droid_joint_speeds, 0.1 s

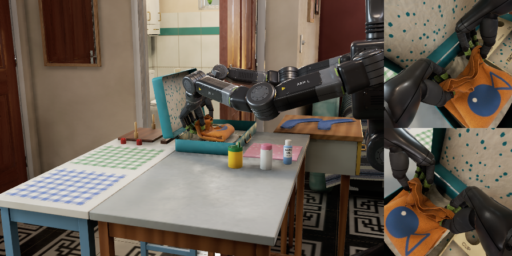R joints 75 15 -53 48 72 -74 9, 648 -82 91, -34 26 -90, 90 38 -23, 4, tips 15 32 126, 21 52 126, 4 50 127, -12 48 122, -28 49 110. L joints 74 6 -46 45 62 -76 10, 641 17 90, -35 -25 -90, -88 41 23, 5, tips 16 -37 124, 21 -57 125, 4 -57 125, -13 -52 122, -28 -54 109. Torso joints 248. Base. Camera 92 1587 460, 34 -91 -22, -94 -35 -2

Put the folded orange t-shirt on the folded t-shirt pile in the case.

[0.02, -0.07, 0.01, -0.17, 0.00, 0.05, -0.10, 1.00, 0.000, 0.000, 0.000, 0.000, 0.000, 0.000, 0.000, 0.000, 0.000, 0.000, 0.000, 0.000, 0.000, 0.000, 0.000, 0.03, -0.07, 0.04, -0.23, 0.06, 0.06, -0.19, 1.00, 0.000, 0.000, 0.000, 0.000, 0.000, 0.000, 0.000, 0.000, 0.000, 0.000, 0.000, 0.000, 0.000, 0.000, 0.000, 0.000, 0.000, 0.000, 0.00]
